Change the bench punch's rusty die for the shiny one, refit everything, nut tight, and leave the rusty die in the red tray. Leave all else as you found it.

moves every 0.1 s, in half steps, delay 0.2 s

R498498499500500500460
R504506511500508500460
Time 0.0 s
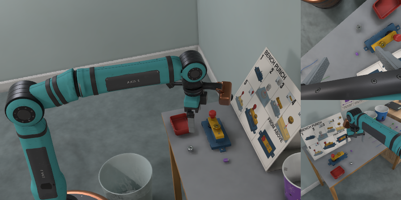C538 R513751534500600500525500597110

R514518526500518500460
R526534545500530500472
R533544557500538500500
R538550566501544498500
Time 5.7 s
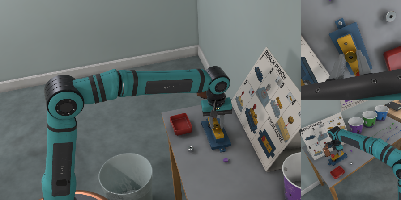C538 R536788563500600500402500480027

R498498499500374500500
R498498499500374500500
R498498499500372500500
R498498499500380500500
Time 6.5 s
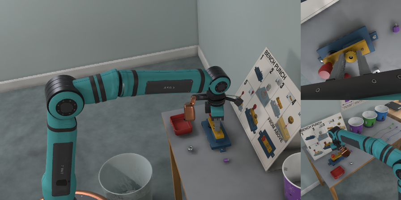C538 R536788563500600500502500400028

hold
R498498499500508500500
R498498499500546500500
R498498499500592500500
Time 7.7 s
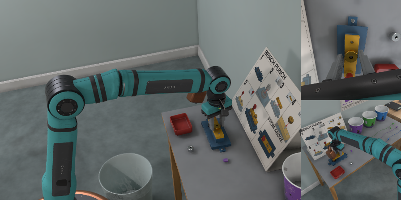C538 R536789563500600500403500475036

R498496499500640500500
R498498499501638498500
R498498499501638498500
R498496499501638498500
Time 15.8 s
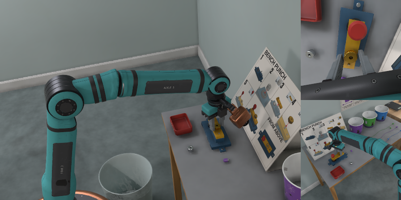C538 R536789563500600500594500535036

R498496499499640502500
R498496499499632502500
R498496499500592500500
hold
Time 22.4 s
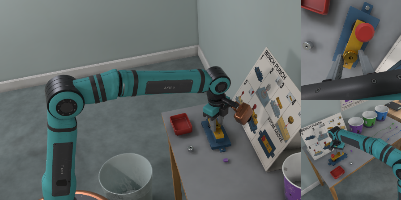C538 R536789563500600500578500562036

R496498498500640500500
R498496499500640500500
R498496499500632500500
R498496499500592500500
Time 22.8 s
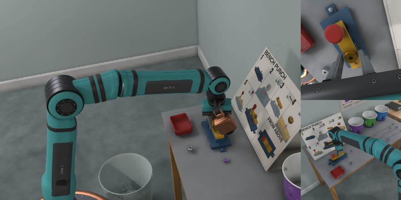C538 R535789563500600500599500483036

hold
hold
R498498499500502500464
hold
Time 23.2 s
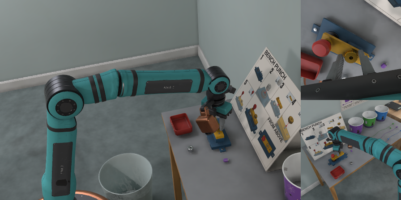C538 R536789563500600500578500437036

hold
hold
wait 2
R498498499500454500500
R498498499500406500500
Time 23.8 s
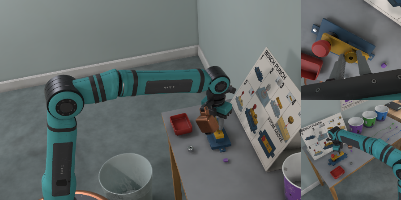C538 R536789563500600500578500437027

R498498499500372500500
R498498499500364500500
R498498499500362500500
R498498499500362500500
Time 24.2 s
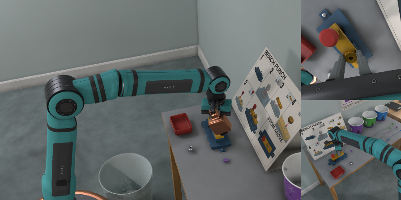C538 R536789563500600500600500496027

R498498499500362500500
R498498499500362500500
R498498499500362500500
R498498499500362500500
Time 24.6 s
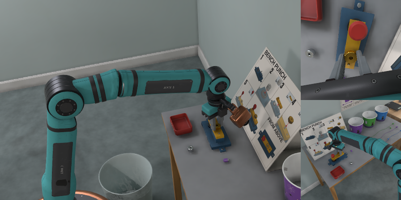C538 R536789563500600500577500564027

R498498499500362500500
R498498499500360500500
R498498499500360500500
R498498499500362500500
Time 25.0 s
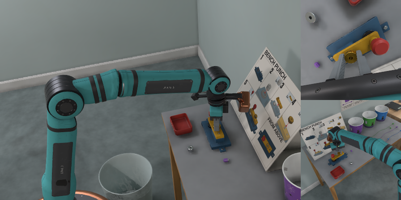C538 R535789563500600500504500600027

R498498499500362500500
R498498499500362500500
R498498499500362500500
R498498499500362500500
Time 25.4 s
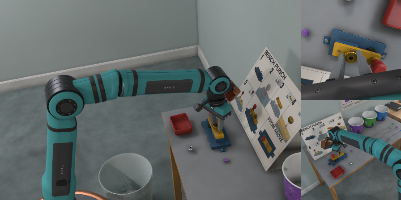C538 R535788563500600500429500570027

R498498499500360500500
R498498499500360500500
R498498499500362500500
R498498499500362500500
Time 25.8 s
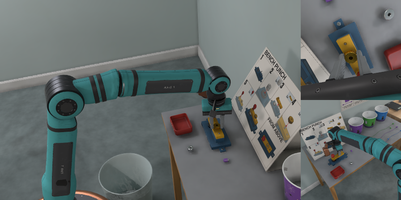C538 R536788563500600500401500483027

R498498499500362500500
R498500499500362500500
R498500499500362500500
R498500499500368500500
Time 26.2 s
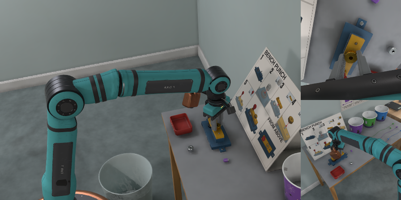C538 R536788563500600500438500422027

R498500499500408500500
R498500499500452500514
R498500499500484500509
hold
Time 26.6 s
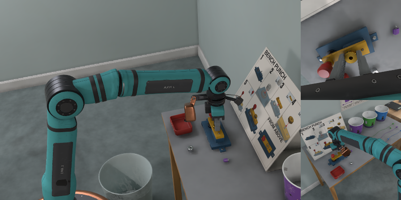C538 R536788563500600500504500400029

R496496498
R496496498500510500500
R496496498500548500500
R498496499501592498500
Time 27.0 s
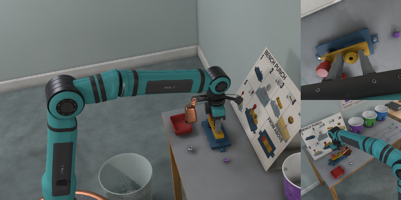C538 R536789563500600500506500400036

R498496499501624498500
R498496499501636498500
R498498499502638501500
R498498499502638501500
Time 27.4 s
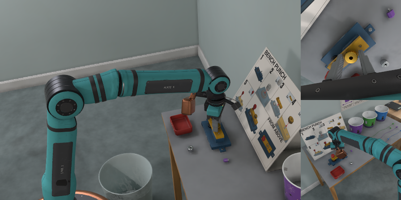C538 R536789563500600500454500411036

R499498497502638501500
R496496498501638498500
R496496498501638498500
R496496498501638498500
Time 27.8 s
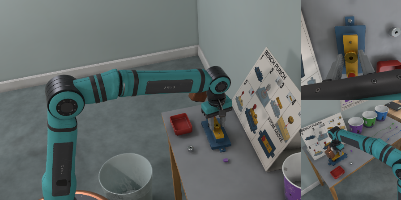C538 R536789563500600500401500485036

R498498499500638500500
R498498499500638500500
R498498499500638500500
R498496499501640498500
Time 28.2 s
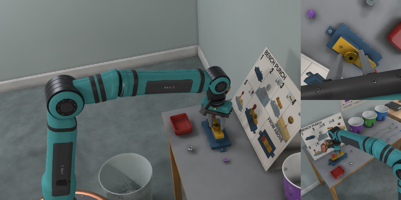C538 R536789563500600500423500563036

R498496499501640498500
R496496498501638498500
R496498498500638500500
R498498499500638500500
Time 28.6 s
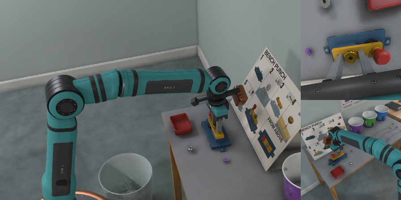C538 R536789563500600500496500600036

R498498499500638500500
R498496499500638500500
R498496499500638500500
R498496499500638500500
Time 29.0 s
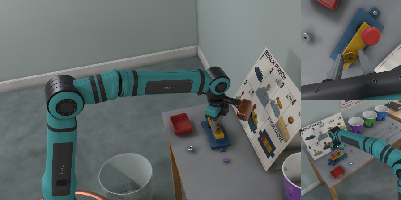C538 R536789563500600501571500570036

R498498499500638500500
R496498498499638502500
R498496499499638502500
R498496499499632502500
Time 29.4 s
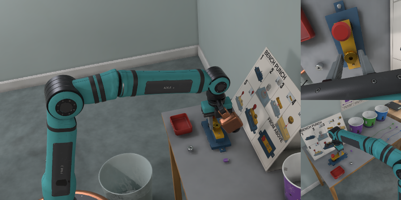C538 R536789563501600501600499505036

R498496499500592500500
R499498497500548500500
hold
R498498499500502500464
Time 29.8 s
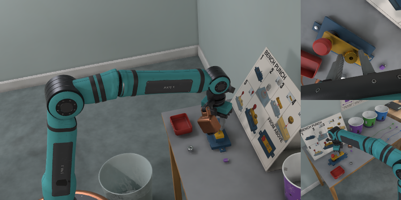C538 R536789563500600500579500438036

hold
hold
hold
hold
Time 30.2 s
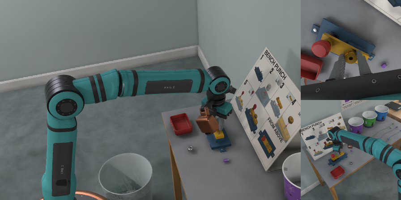C538 R536789563500600500578500437027

hold
R496494498500484500500
R496490498500462500500
R496490498500428500500
R498490499500400500500
R498490499500382500500
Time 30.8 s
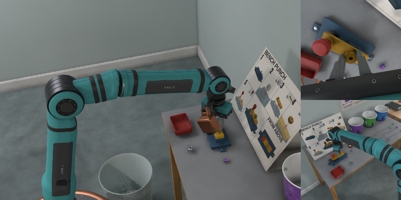C538 R536789563500600500583500444027

R498490499500374500500
R498490499500372500500
R498490499500372500500
R498490499500372500500
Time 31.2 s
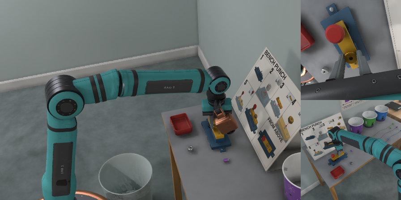C538 R536789563500600500600500506027

R498490499500372500500
R498490499500370500500
R498490499500370500500
R498490499500370500500
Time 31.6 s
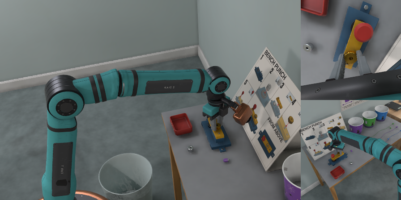C538 R535789563500600500559500580027

R498490499500372500500
R498490499500372500500
R498490499500372500500
R498490499500372500500
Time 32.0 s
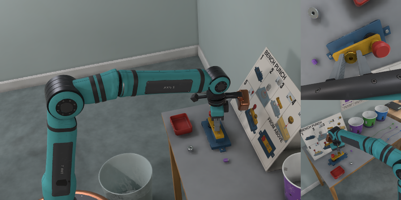C538 R535789563500600500495500600027

R498490499500372500500
R498490499500372500500
R498492499500372500500
R498492499500370500500
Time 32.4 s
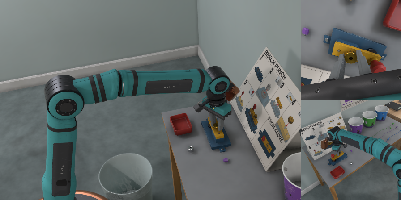C538 R535789563500600500427500568027

R498492499500370500500
R498492499500372500500
R498492499500372500500
R498492499500372500500
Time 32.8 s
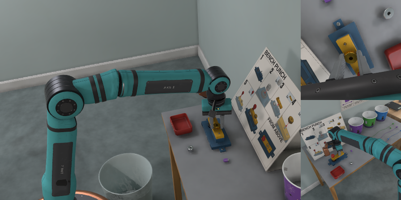C538 R536788563500600500401500487027

R498492499500378500500
R498492499500414500500
hold
R498498499
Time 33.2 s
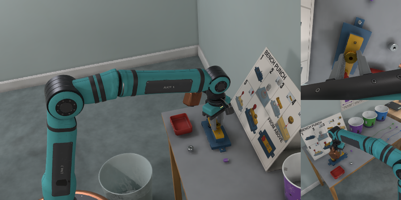C538 R536788563500600500436500423027

hold
hold
R496484498
R495472496
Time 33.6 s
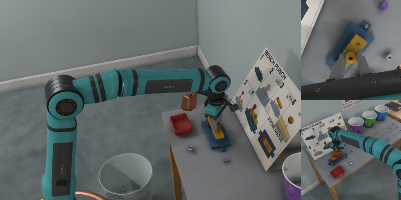C538 R536788563500600500445500416027

R481460474
R464460448
R445470422
R433484406
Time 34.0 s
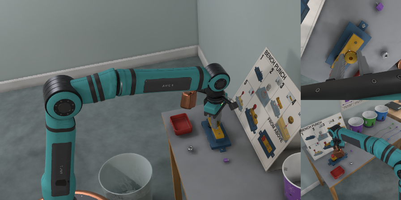C538 R534784561500600500445500416027

R428494397
R426496393
R426496393
R426500393
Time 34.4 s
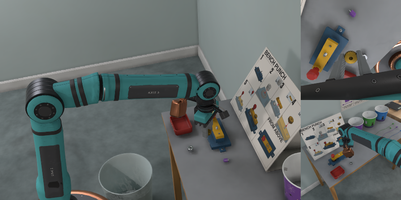C538 R522781542500600501445501416027

R429516400
R437536412
R454564437
R474582462
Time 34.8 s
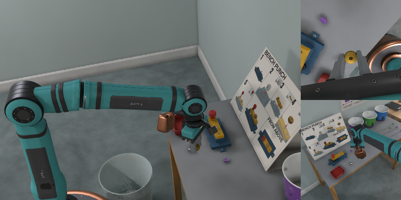C538 R510784525500600501445501416027

R488580483
R494564493
R496536498
hold
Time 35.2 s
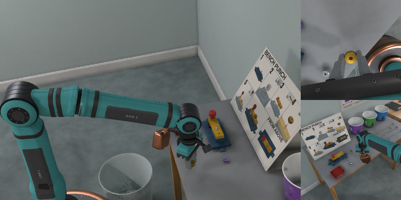C538 R506797520500600500445500416027

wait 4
R499498502
hold
hold
hold
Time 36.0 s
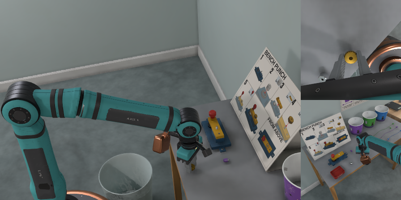C538 R506799520500600500445500416027

R498510499
R498520499
R498520499
hold
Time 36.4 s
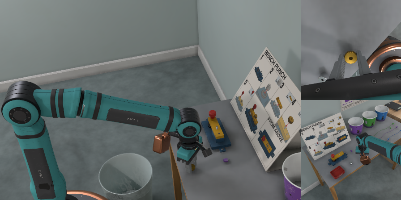C538 R506801521500600500445500416027

R498500499
hold
hold
R498500499500498500519
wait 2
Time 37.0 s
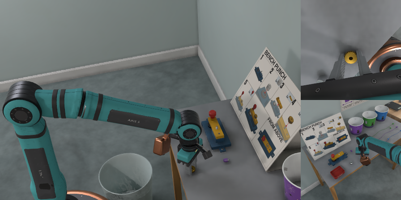C538 R506802521500600500445500416027

hold
R498484499
R498460499
R500432504500504500500
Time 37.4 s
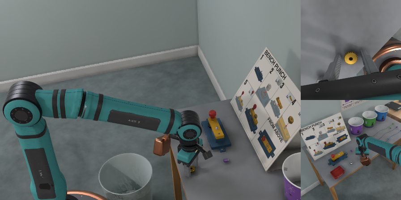C538 R506803521500600500446500416046

R507408514500508500500
R517408534500518500504
R532430561500528500500
R544458582500538500500
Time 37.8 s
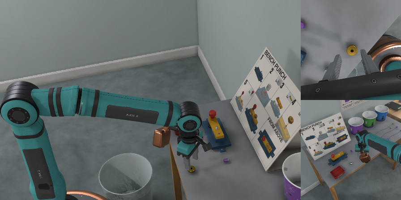C538 R508789523500600500442500418050

R552482594500544500500
R554494597501546498500
R553498597501548498500
R553498597501548498500
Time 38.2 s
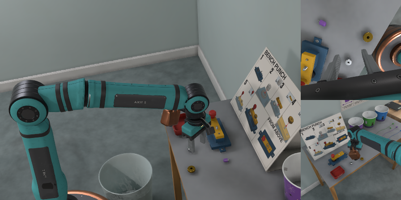C538 R515784536500600500426499432050

R553498597503548499500
R553498597503546499500
R553498597503546499500
R550500589500542500500
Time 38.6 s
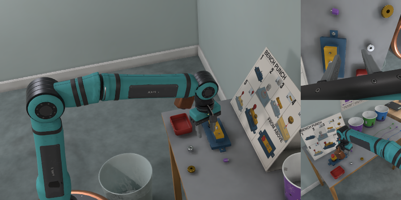C538 R525784552500600500410500456050

R541498574500536500500
R528498550501524498500
R513498526
R503496508503504499500
